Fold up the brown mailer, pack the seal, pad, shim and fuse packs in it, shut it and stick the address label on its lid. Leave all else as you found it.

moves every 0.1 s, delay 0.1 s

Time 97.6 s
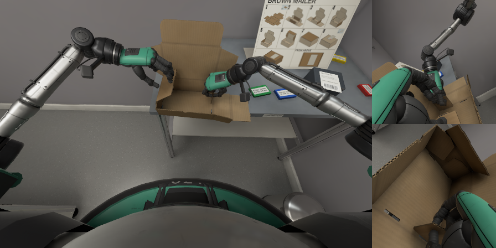C560 R530623354504598522401500514000t516535606i520549607m507545559r490543556l478542551e602567278 L481586339550586497414550494041t515480624i524425626m506425625r490460566l479461560e395571272 E500557

L492503500494483504500r501500500l500499500
L492503500494482504500
L492502500494482503500
L492502500494482503500
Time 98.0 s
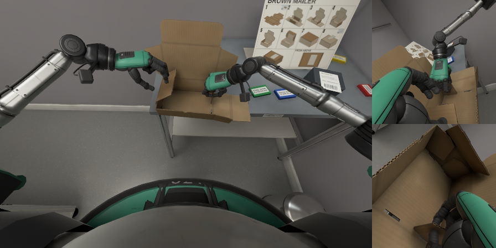C560 R530624354504598522401500514000t516535606i520549607m507545559r490543556l478542551e602567278 L477587338545589502416544469041t515481624i524425626m506425625r490460566l479461560e387566265 E500557

L492502500494483504500
L492502500494483504500
L492502501494483504500
L492503500494482503500
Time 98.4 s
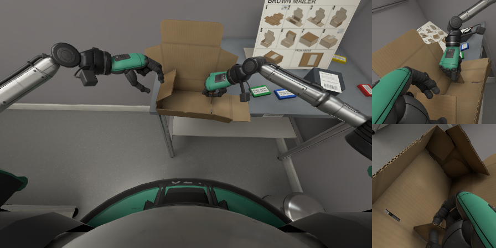C560 R530624354504598522401500514000t516535606i520549607m507545559r490543556l478542551e602567278 L473588337540592505424536445041t515481624i524425626m506425625r491460566l479461560e381560260 E500557

L492503500494482503500
L493504500494483504500
L493505501494483504500
L494506501494482504500
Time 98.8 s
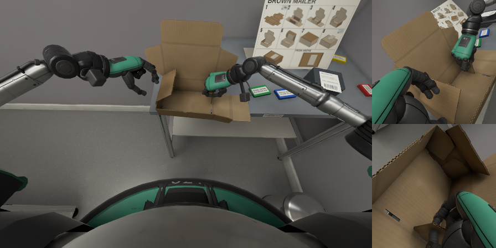C560 R530624354504598522401500514000t516535606i520549607m507545559r490543556l478542551e602567278 L470589336534594507439527425041t515481624i524425626m506425625r491460566l479461560e378555257 E500557

L494507501494482504500
L496508502494482504500
L497509503494482504500
L500510503494483504500
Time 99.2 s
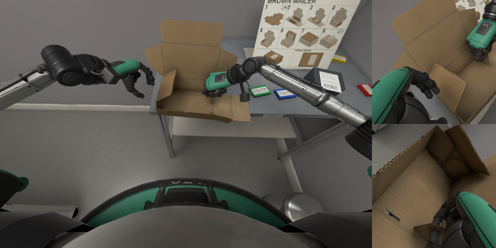C560 R530624354504598522401500514000t516535606i520549607m507545559r490543556l478542551e602567278 L467591336527596507459518411041t515481624i524425626m506425625r491460566l479461560e379556257 E500557

L500510503494483504500
L501510503494483504500
L501509503495483503500
L501506503497489502500
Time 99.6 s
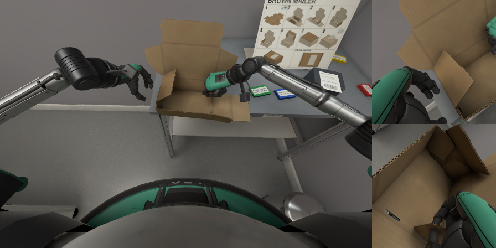C560 R530624354504598522401500514000t516535606i520549607m507545559r490543556l478542551e602567278 L466595336520598504482508402041t515481624i524425626m506425625r491460566l479461560e382562261 E500557

hold
hold
hold
L502501497502507502500t500505500i500495500m500495500
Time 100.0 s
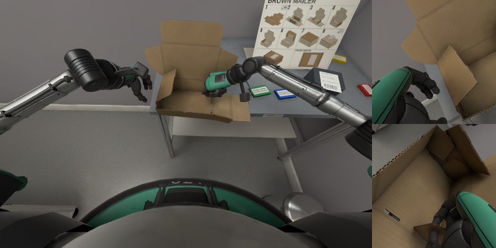C560 R530624354504598522401500514000t516535606i520549607m507545559r490543556l478542551e602567278 L466596336518598504491506401041t515481624i524425626m506425625r491460566l479461560e385564263 E500557

L503500491506514504500
L503499489508517504500
L503500489508517504500t500502500i500499500
L504501490507517504500
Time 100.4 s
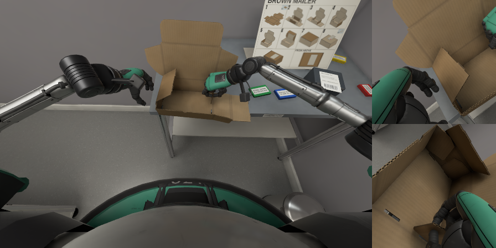C560 R530624354504598522401500514000t516535606i520549607m507545559r490543556l478542551e602567278 L467596332515598509476512404050t515485624i524420626m506420625r491460566l479461560e381561259 E500557

L506503490507517504500
L508504492507517504500
L508506494507516504500
L509508495507516504500
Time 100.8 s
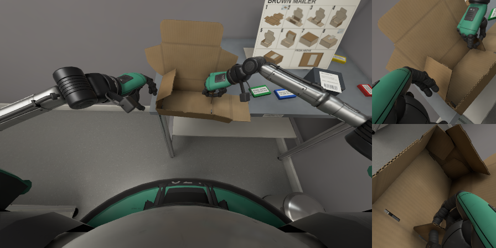C560 R530624354504598522401500514000t516535606i520549607m507545559r490543556l478542551e602567278 L468596328512598517453521414051t515486624i524420626m506420625r491460566l479461560e378556255 E500557

L510509496508517504500
L510509497508517504500
L509509498507517504500
L509509499507517504500
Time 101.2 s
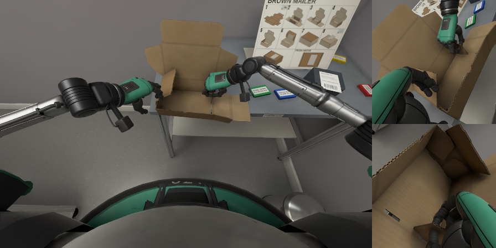C560 R530624354504598522401500514000t516535606i520549607m507545559r490543556l478542551e602567278 L472599325511596525433526431051t515486624i524420626m506420625r491460566l479461560e377555253 E500557

L509509500507517504500
L509510499507516504500
L508511499508516504500
L507512500508517504500
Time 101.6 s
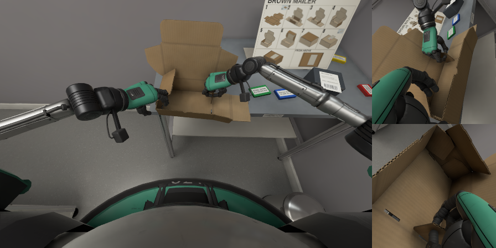C560 R530624354504598522401500514000t516535606i520549607m507545559r490543556l478542551e602567278 L476603324513594533417528452051t515486624i524420626m506420625r491460566l479461560e378556254 E500557

L506512500507517504500
L506512500507517504500
L505513500507517504500
L503514501507517504500e501495508
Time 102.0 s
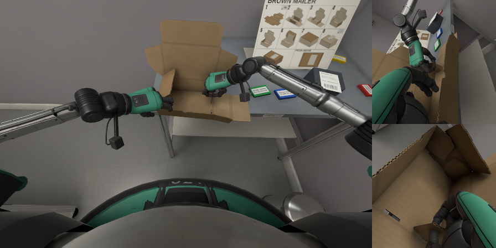C560 R530624354504598522401500514000t517535606i520549607m507545559r490543556l478542551e602567278 L478607323516590540407527477051t515486624i524420626m506420625r491460566l479461560e378555255 E500557

L501514501508517504500
L500514502508517504500
L500514502507515504500
L501513502504510503500
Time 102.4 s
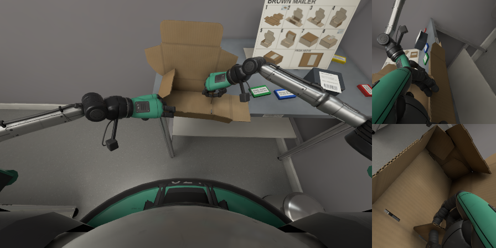C560 R530624354504598522401500514000t517535606i520549607m507545559r490543556l478542551e602567278 L479613323522586546403523503051t515486624i524420626m506420625r491460566l479461560e378554258 E500557

L501513503
L501509507
L502503511
L502500514
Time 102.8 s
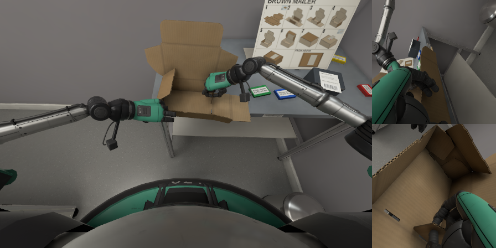C560 R530624354504598522401500514000t517535606i520549607m507545559r490543556l478542551e602567278 L479617323524585547403520512051t515486624i524420626m506420625r491460566l479461560e380556260 E500557

L502500515
L502501515
L502501513
L501501510
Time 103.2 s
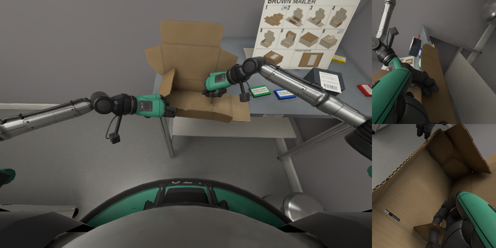C560 R530624354504598522401500514000t517535606i520549607m507545559r490543556l478542551e602567278 L480617328524585547403520512051t515486624i524420626m506420625r491460566l479461560e381558262 E500557

hold
hold
hold
L494492497500500498500t500505500i500495500m500494500l500501500
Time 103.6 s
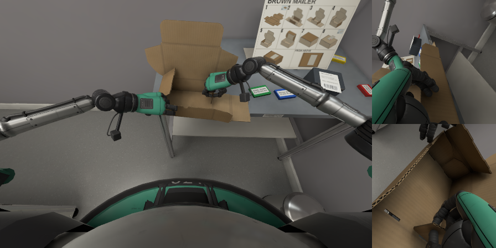C560 R530624354504598522401500514000t517535606i520549607m507545559r490543556l478542551e602567278 L480617330524585547403520512051t515486624i524420626m506420625r491460566l479461560e382558263 E500557

L488482492500500495500t500510500i500490500m500487500
L484476495500499490500m500490500
L482476502500499485500m500496500
L482478510501499483500
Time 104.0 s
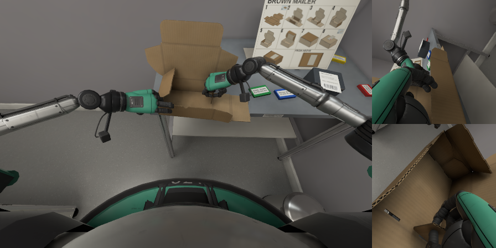C560 R530624354504598522401500514000t517535606i520549607m507545559r490543556l478542551e602567278 L475609328532582548405530512070t515495624i524411626m506409625r491460566l479461560e378554258 E500557

L484481517502499483500l500499500
L489487525502498483500
L495494531501498485500
L501501534500499491500e516534510
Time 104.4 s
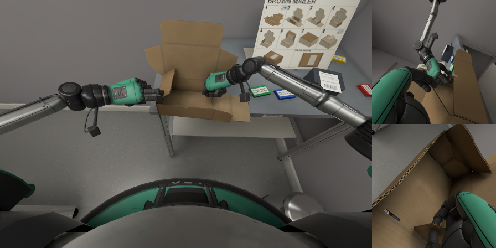C560 R530624354504598522401500514000t517535607i520549607m507545559r490543556l478542551e602567278 L470601335549571551415551510071t515496624i524410626m506410625r491460566l479461560e377555252 E500557

L504504535e518531516
L504505535e517522520
L504503535e516513523
L504504534e516510523
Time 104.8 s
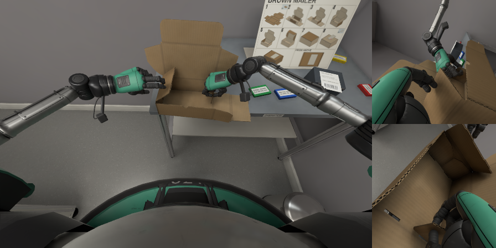C560 R530623354504598522401500514000t517535607i520549607m507545559r490543556l478542551e602567278 L471602348553568550418556510071t515496624i524410626m506410625r491460566l479461560e384566257 E500557

L504504532e516508522
L503503522
hold
hold
